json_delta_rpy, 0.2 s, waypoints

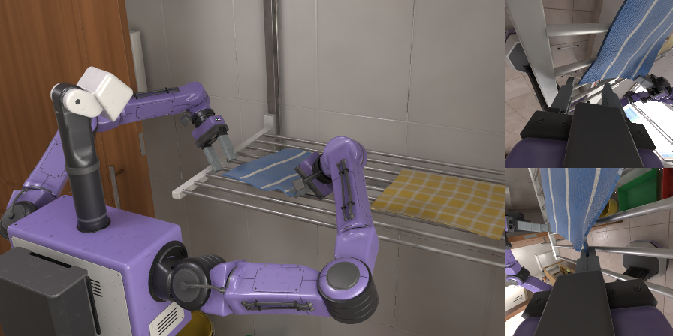R 462 -263 1200, 28 69 -67, 0 -69 -72, 3. L 548 6 1193, -30 -62 -73, 0 -76 65, 54. Camera -668 -828 1847, 78 47 -42, 50 -86 -5

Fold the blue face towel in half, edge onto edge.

{"right": {"position": {"x": 0.3, "y": 0.6, "z": 0.5}, "rotation": {"roll": 0.0, "pitch": 0.0, "yaw": -0.1}, "grip": 0.02}, "left": {"position": {"x": -4.8, "y": -24.3, "z": -24.6}}}
